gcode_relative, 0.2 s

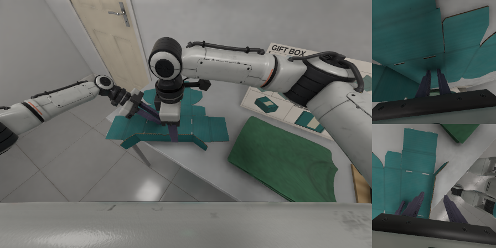R 388 39 113, 0 0 -100, -100 1 0, 64. L 512 129 20, -8 -71 -70, 99 -12 1, 20. Base. Head 0 54. Camera 141 0 496, 58 0 -81, 0 -100 0

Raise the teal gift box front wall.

T1 G91 G1 X0.1 Y0.6 Z-0.3
